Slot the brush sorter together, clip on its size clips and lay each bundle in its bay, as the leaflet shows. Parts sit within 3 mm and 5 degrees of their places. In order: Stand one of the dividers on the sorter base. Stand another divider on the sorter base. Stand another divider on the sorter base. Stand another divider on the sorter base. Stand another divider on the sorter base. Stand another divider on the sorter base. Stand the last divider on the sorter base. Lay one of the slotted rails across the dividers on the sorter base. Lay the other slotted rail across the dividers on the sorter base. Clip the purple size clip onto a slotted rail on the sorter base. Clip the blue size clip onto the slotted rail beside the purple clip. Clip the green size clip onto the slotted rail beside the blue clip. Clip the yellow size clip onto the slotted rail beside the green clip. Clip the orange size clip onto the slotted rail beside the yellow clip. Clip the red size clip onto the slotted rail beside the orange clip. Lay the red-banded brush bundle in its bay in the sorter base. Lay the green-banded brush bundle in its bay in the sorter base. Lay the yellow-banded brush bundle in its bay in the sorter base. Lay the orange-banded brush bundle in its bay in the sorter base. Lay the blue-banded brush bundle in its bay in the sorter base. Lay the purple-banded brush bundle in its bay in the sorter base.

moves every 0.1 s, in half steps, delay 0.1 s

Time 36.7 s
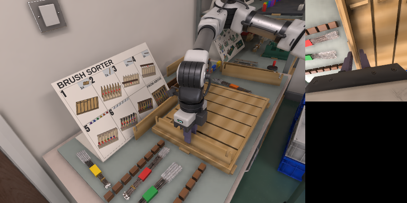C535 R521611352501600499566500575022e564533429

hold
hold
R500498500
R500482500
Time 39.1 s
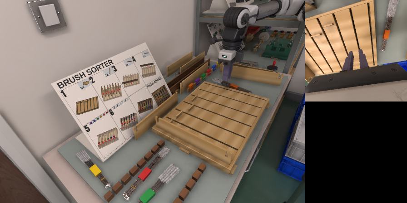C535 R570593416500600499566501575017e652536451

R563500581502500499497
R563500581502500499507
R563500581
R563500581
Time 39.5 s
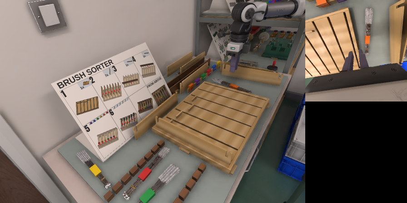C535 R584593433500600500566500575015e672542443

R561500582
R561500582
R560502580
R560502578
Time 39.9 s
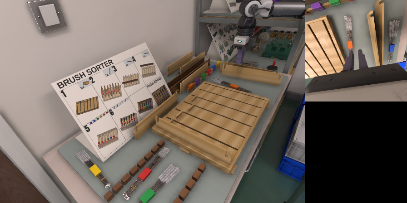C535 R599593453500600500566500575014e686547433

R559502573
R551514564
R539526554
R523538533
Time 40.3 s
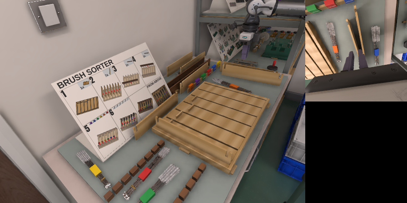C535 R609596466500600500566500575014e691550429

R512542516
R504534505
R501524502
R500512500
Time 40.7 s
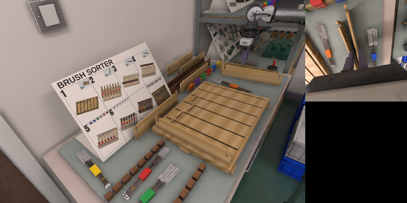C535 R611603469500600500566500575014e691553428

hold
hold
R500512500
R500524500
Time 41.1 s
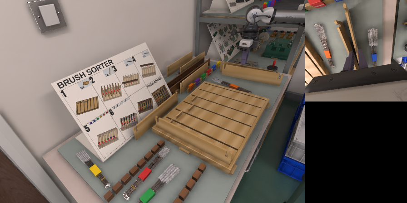C535 R611604469500600500566500575014e691554428

R500530500
R500532500
R500528500
R502522499
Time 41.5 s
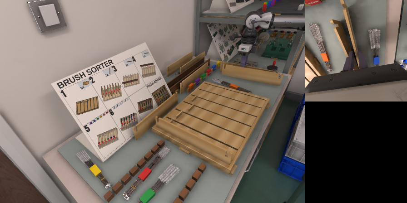C535 R611611469500600500566500575014e692556428

hold
hold
R500500500
R500500500500500503486
hold
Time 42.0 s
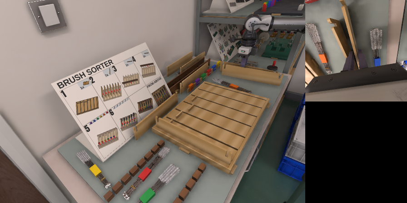C535 R611613468500600500566500575014e692558428

R500500500500500500500
hold
hold
hold
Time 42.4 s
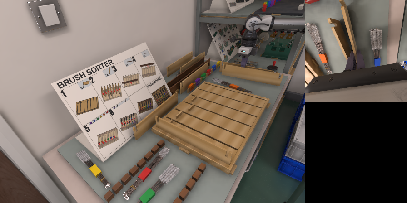C535 R611613468499600500566500575005e692558427

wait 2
R500484500
R500468500
R500452500
R502440499
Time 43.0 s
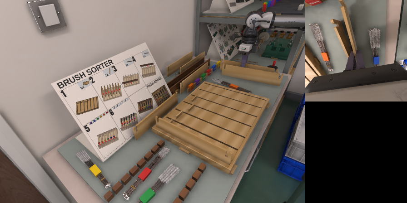C535 R611607468500600500566500575005e692555427

R502428499
R496424495
R476436473
R455454449
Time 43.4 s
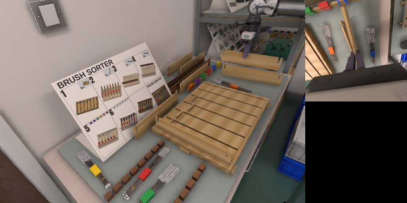C535 R611593467500600500566500575005e692549428

R441478432
R436494423
R433500420
R431500422
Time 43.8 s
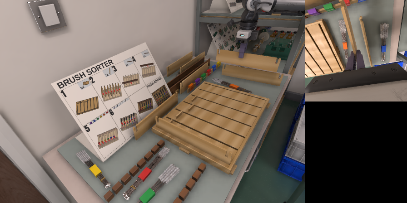C535 R598589453500600501566500575005e686544432

R431500422
R430498420500500503500
R432498419
R432498419
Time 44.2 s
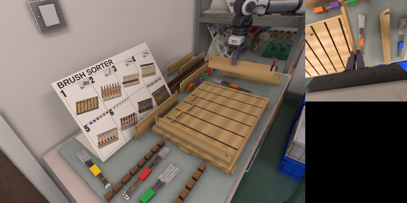C535 R583589436499600501566500575005e675540440

R432500419501500502500
R432500419e406466532
R432500419
R432500419
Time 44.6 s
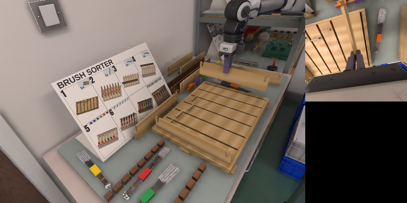C535 R569589418499600502566499575005e657534448

R431500422
R431500422500500503500
R433500420
R433500420
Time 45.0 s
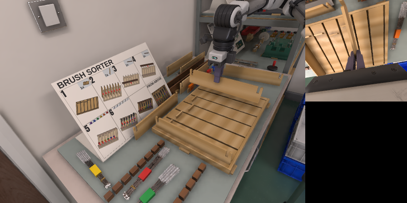C535 R554589401498600502566500575005e633527452

R430500420e371508493
R430498420e372516487
R431500422
R436502423501500502500
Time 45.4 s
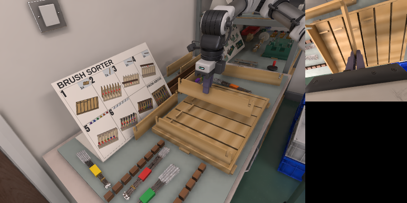C535 R540589384498600502566500575005e606527450

R440508428
R449518439
R466536461
R483550480
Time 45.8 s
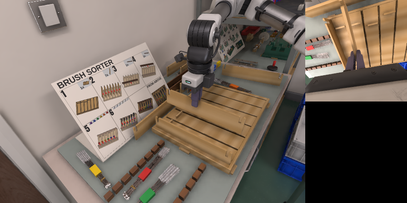C535 R528592370498600503566499575005e584526441

R495550494
R499542498
R501530502
R500520500
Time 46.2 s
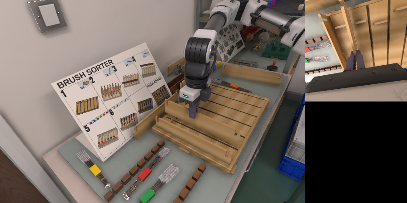C535 R526602368497600503566500575005e580530440

R500510500
hold
hold
R500502500
R500506500
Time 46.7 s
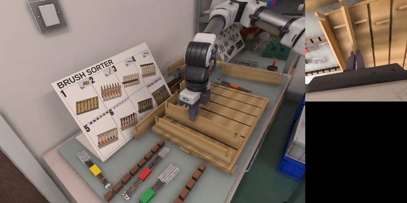C535 R526604368497600503566500575005e579531440

R502508499499500498500
R502506499
R502504499
R502504499
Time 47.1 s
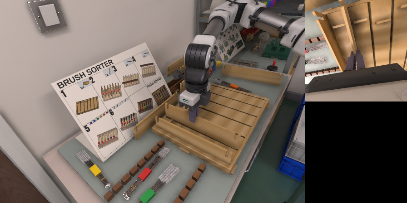C535 R526605368498600502566500575005e579532440

R503502497
R505502496
R505500496
R505500496
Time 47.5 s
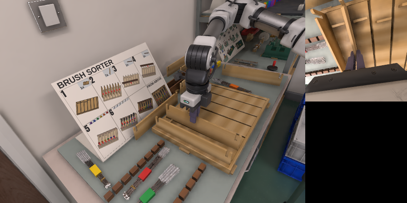C535 R527606368498600502566500575005e579532440

R503502497
R503504497499500498500
R503506497497500497500
R502506499
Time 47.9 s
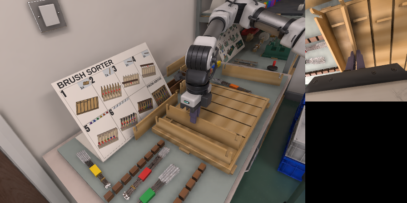C535 R527606368498600502566500575005e579533440

R502506499
R502508499499500498500
R502510499
R502510499499500498500
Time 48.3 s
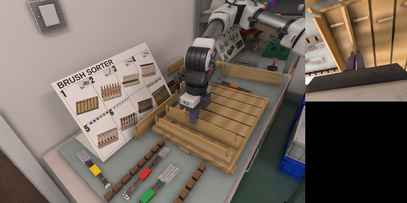C535 R527608368499600501566500575005e579534440

R500508500
R500508500
R500506500
R500504500
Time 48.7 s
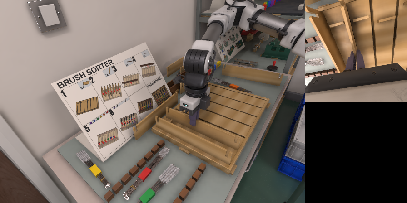C535 R527609368499600501566500575005e578535441

hold
hold
R500502500500500500515
hold
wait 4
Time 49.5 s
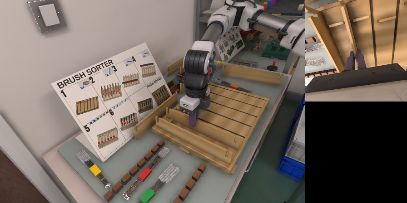C535 R527610368500600500566500575016e578535441

hold
hold
R500482500
R500460500
R501442502
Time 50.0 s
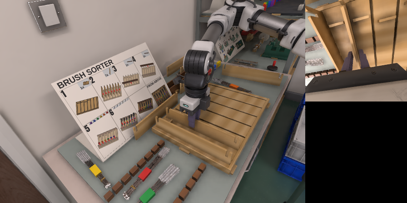C535 R527607368499600500566500575020e579533440

R507436508
R525444526
R548460546
R564478561
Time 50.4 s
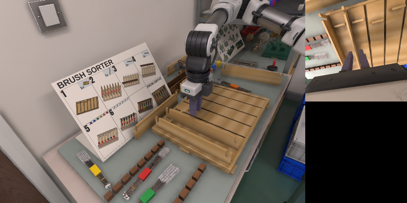C535 R531595371499600500566500575020e588528444

R571492568500498500500
R573500571
R573502571
R570502571500498497500
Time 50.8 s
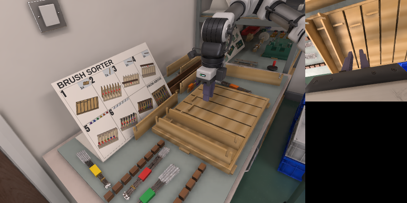C535 R546593386499600500565501576020e612530452

R570500571500496497500
R572500573
R573502574500498500500
R572500573500498500500
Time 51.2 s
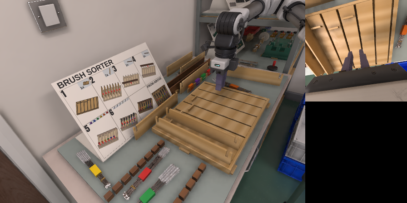C535 R559593399500600500564500577020e632533454

R572500573502498499500
R572500570502498499500
R572500573502498499500
R572498573500496500500
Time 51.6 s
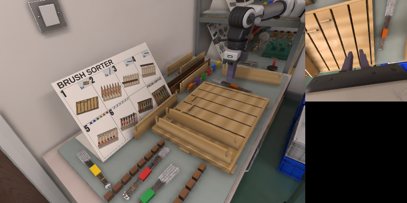C535 R576593417499600500562500578020e665541446

R572498573
R572500573
R575502573502498499500
R575502573
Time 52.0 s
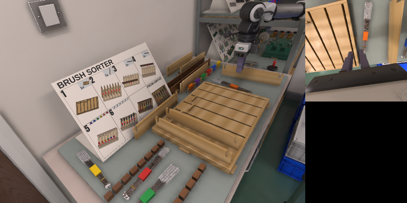C535 R590593430499600500561501579020e680546438

R570502571
R568500571
R565502568
R559514558
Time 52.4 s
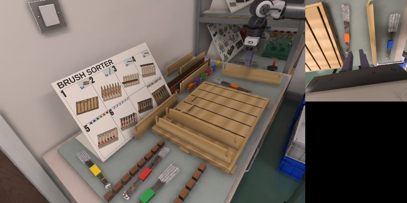C535 R605593446499600500560501580020e693551426

R547526544
R528536529
R514538517
R507534508
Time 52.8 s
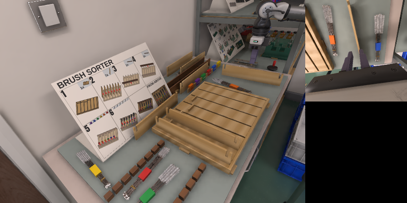C535 R615599456499600500560501580020e698556420

R503526500
hold
hold
R498500501
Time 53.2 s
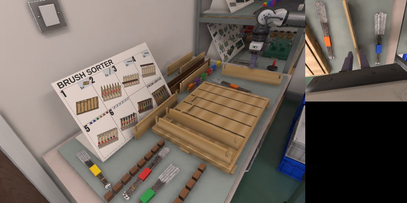C535 R616604456499600500560500580020e698558420

hold
R500502500
R500512500
R501522502
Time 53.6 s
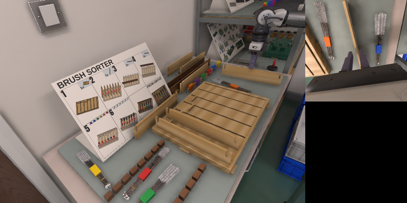C535 R616604456499600500561500580020e698558420

R500530503
R501534502
R500530500
R500522500
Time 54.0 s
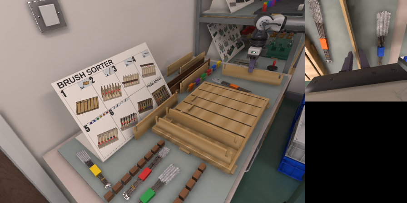C535 R616611457499600500561500580020e698561419

R500512500
hold
R500500500
R500500500500500500480
hold
R500500500
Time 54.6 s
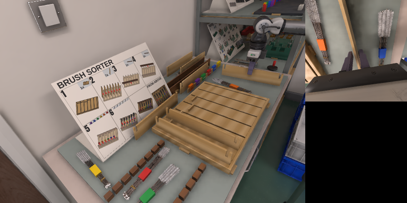C535 R616613457499600500560500580020e698563419

hold
hold
hold
hold
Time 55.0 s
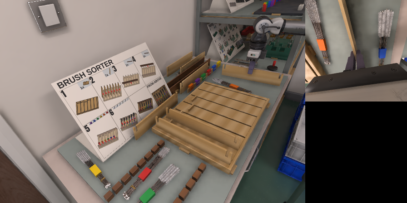C535 R616613457499600500560500580005e698563419

hold
R500484500
R500466500
R500450500
R499442498
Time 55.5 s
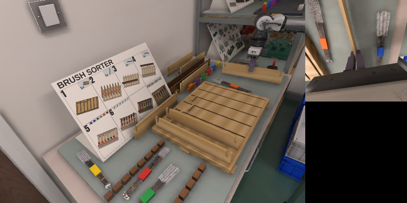C535 R616607457499600500560500580005e698559419

R491438489
R478442474
R455464452
R436488433
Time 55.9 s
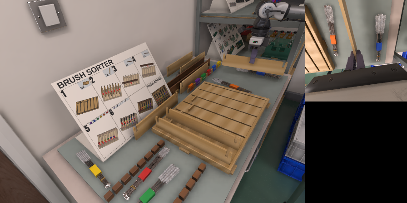C535 R613596453499600501561500579005e697554421

R428500427
R427500426500502500500
R426500424
R426500421498504501500
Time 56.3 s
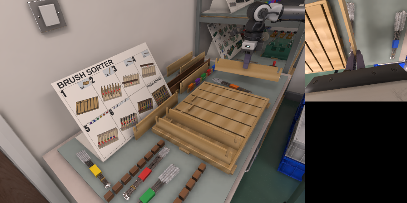C535 R598596437500600501561499579005e689550430

R427500423500504503500
R427500423
R427500423500502503500
R427500423500504503500
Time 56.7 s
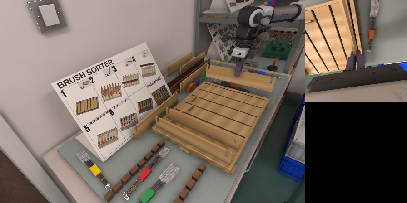C535 R580596419499600502563499577005e667543446

R426498424
R426498424500502500500
R426498424500502500500
R428498424500502503500
